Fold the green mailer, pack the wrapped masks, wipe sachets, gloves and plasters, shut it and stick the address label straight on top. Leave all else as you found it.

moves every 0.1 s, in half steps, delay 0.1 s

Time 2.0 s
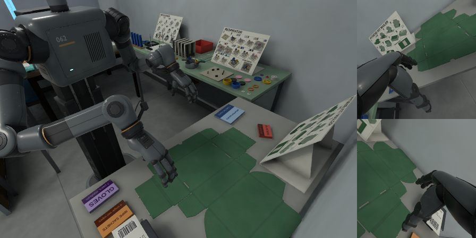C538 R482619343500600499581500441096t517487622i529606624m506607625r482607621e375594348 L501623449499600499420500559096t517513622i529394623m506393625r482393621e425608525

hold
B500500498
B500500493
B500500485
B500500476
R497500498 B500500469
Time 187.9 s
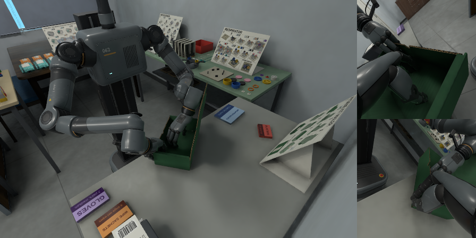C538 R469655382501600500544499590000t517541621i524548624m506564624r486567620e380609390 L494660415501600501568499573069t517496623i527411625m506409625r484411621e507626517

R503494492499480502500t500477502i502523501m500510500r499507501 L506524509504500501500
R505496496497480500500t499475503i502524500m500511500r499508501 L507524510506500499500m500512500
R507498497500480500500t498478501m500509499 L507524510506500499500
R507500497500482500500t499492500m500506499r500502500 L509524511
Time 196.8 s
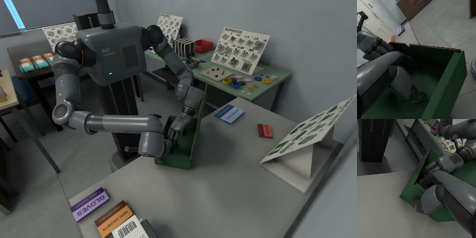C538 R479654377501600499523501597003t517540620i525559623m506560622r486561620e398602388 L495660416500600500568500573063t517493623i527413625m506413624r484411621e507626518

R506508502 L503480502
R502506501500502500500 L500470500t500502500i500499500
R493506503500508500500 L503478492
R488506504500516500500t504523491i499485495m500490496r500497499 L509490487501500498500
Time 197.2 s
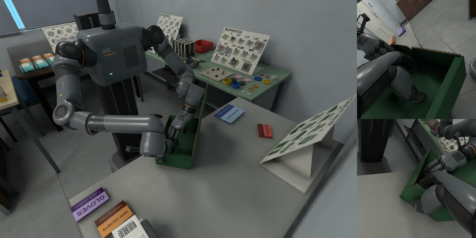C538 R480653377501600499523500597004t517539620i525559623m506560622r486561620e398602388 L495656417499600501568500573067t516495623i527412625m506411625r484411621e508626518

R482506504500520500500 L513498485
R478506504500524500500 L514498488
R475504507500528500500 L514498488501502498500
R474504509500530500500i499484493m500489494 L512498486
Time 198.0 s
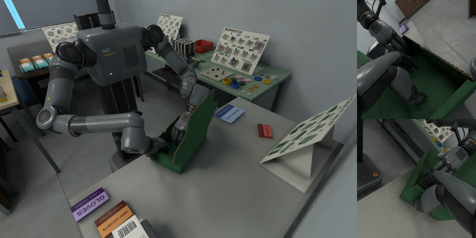C538 R471653381501600499556500583003t516539622i525559623m506560623r486561620e378607388 L500654411501600503569497573068t516496623i527411625m506411625r484411621e510622511

R483504517500530500500 L514498488501500498500
R487506515500526500500 L514496488501502498500
R489506512500522500500 L512498486501502498500
R490506510500518500500 L510498485
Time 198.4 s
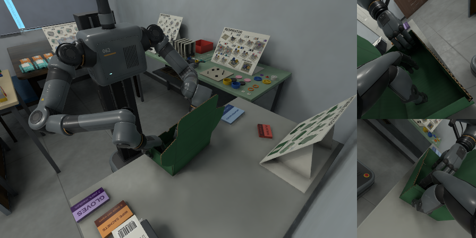C538 R468653384501600499572500570003t516539622i525559623m506560623r486561620e369609390 L503653408502600504569496572068t516496623i527411625m506411625r484411621e511621508

R493506507500512500500i499485494m500489494r500496499
hold
L502502501
hold
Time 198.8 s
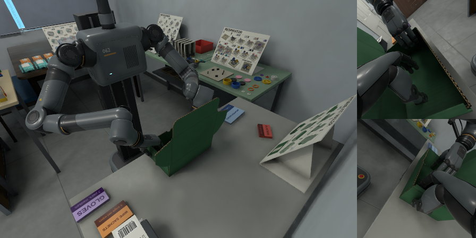C538 R467653385501600499577500563003t516539622i525559623m506560623r486561620e365610392 L505653406502600504570495572068t516496623i527411625m506411625r484411621e512620505

hold
hold
L501512498502500497500
L504524498503500495500
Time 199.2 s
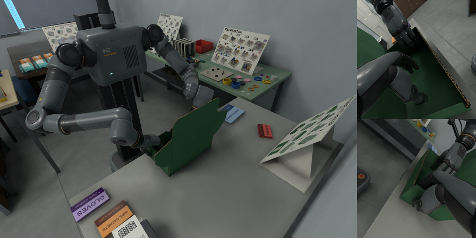C538 R467653385501600499577500563003t516539622i525559623m506560623r486561620e365610392 L505653406503600504569495572068t516496623i527411625m506411625r484411621e512620506

L502528497505500496500
L502524497
L501520498501500498500
L499518502
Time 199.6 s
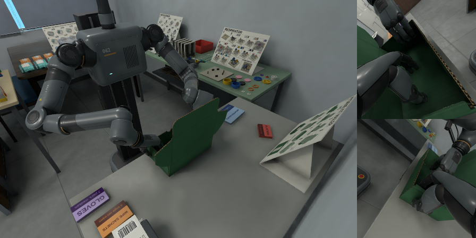C538 R467653385501600499577500563003t516539622i525559623m506560623r486561620e365610392 L506659406505600507569491572068t516496623i527411625m506411625r484411621e511620504

L500520503
Rt505522490i499486494m500488493r500495498 L500526503
L500526503
L500526503
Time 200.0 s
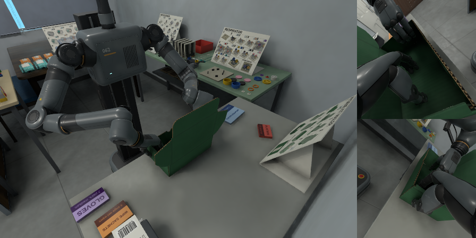C538 R467653385501600498578500563003t516539622i525559623m506560622r486561620e366610392 L505659406504600505569494572067t516496623i527412624m506413624r484411621e511620505

Lm500497501
hold
Li500498501m500496501
hold
Rt504517493i499490496m500491495r500497499 Lm500495501
Rt501506498i500497499m500497499r500499500 Li500497500
Rt500499500i500501500m500501500r500501500 Lm500495501
Rt500499500i500501500m500501500r500501500
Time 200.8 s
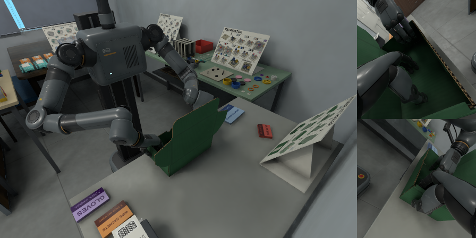C538 R467653386501600498578500563004t516538622i525559623m506560622r486561620e366610392 L505659406503600504569495572067t516496623i527412625m506412624r484411621e511620505

Rt500499500i500502500m500502500r500502500 Li500496500m500495501
Rt500498500i500502500m500502500r500503500
Rt501492500i501506500m500506500r499506500 Lm500494501
Rt501486501i501511501m500511501r499509501
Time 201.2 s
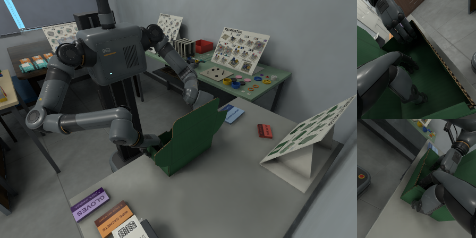C538 R466654386501600498578500563009t516536622i525561624m506562623r486563620e365610392 L505659406504600504569494572067t516496623i527412625m506412624r484411621e511621505

Ri501509501
Rm500504501 Li500496500m500494501
Rt500497501m500501501 Li500495500m500493501
Rr500501500
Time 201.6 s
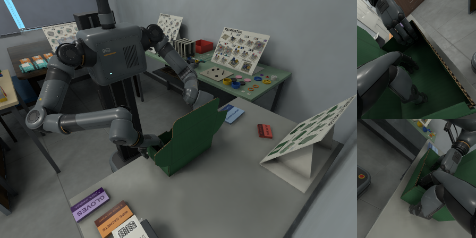C538 R466654386501600498578500563032t516523623i526571624m506572624r485572621e365610392 L505659406504600504569494572067t516496623i527412625m506412624r484411621e511620505

hold
hold
hold
Lm500493501
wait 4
R502502494
Li500495499
Lm500492501
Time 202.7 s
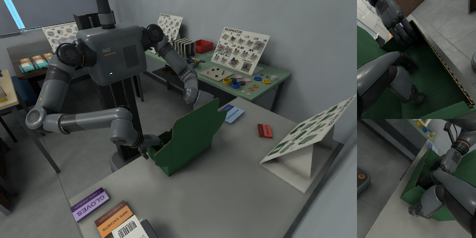C538 R466654386501600498578500563034t516521624i526572624m506573624r485573621e365610392 L505659406504600504569494572068t516496623i527411625m506411624r484411621e511620505

hold
Lm500492502
R502500497
R502484497500498500500 Li500495500
R503464495500496500500
R510444485502496501500
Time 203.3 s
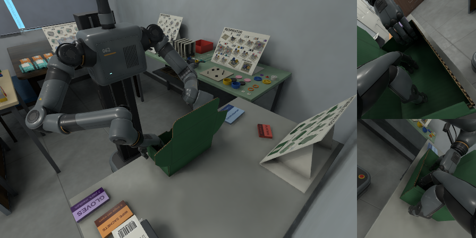C538 R466652386501600498577500564034t516521624i526572624m506573624r485573621e365609391 L505659406504600504569494572069t516496623i528409624m506412624r484411621e511621505

R516434474 Li500498500
R506444457
R494464449 Li500499501m500491502
R493484465
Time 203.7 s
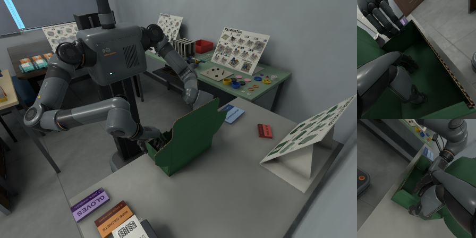C538 R468639381501600499576500565034t516521624i526572625m506573624r485573621e369605388 L505659406504600504569494572069t516496623i528409624m506411624r484411621e511621505

R499498484
Li500499500
hold
Li500500499
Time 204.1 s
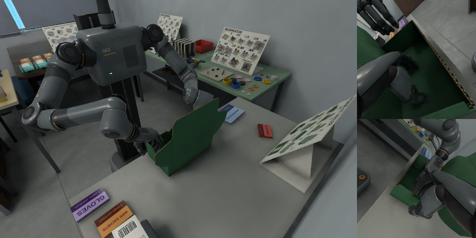C538 R467637377501600499576500565034t516521624i526572624m506572624r485573621e369603387 L505659406504600504569494572069t516496623i528410625m506412625r484411621e511621505

Lm500490501
R502508497
R502516497 Li500501500
R502520497 Lm500489502
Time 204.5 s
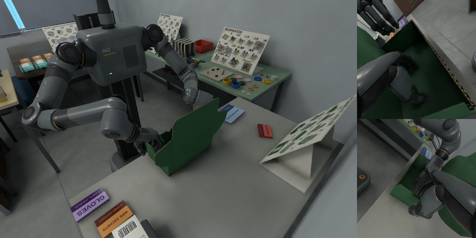C538 R467637377501600499576500565034t516521624i526572624m506572624r485573621e369603387 L505659406504600504569494572068t516496623i528410624m506412624r484411621e511621505

R504518498
R504518498i500501500
R504522498 Li500502501
R502526497i500503501 Lm500488502
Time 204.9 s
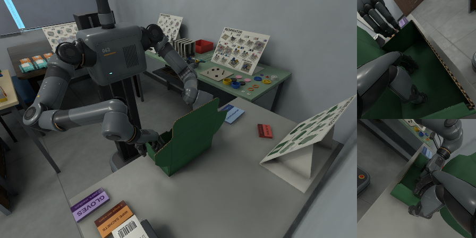C538 R467639377501600499576500565033t516521624i526570624m506572624r485573621e369604387 L505659406504600504569494572069t516496623i528410624m506412624r484411621e511621505

R502532494 Li500503501
R502534494i500505502m500502501
Ri501506502
Ri501507503m500504502 L500526500508502499500i500504500
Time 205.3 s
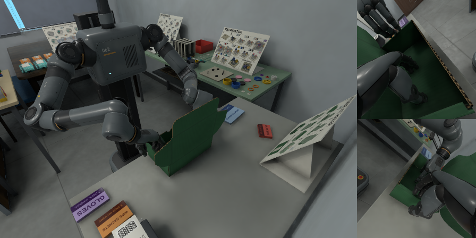C538 R468640378502600500576498565031t516521624i525568623m506570624r485573621e369605388 L505659406505600504569494572069t516496623i528409625m506411625r484411621e511621505

Ri501509503
Li500504500
Ri501510503m500505502 Li500504500
Ri501511502 Lm500488501
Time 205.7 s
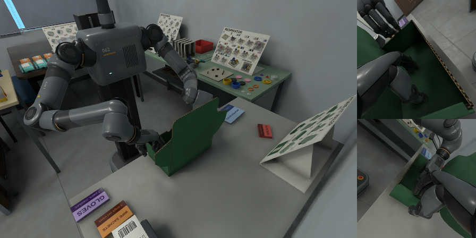C538 R468639378503600500576498565032t516521624i525568624m506571624r485573621e369605388 L505659406505600504569494572068t516496623i527411625m506411625r484411621e511621505

R499526494i501512502
R499512494i501513502e495492497 Li500502500
R501498496m500504501
R502486497 Li500501500m500488501
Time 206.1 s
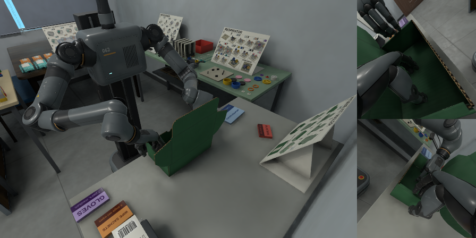C538 R467639377501600500576499565037t516521624i526577626m506573625r485573621e369604387 L505659406504600504569494572067t516496623i527413625m506411625r484411621e511621505

R502480497i500495499m500502500
Ri499492498m500498499
Rm500497499 L499526502i500501500m500488501
Ri500497499
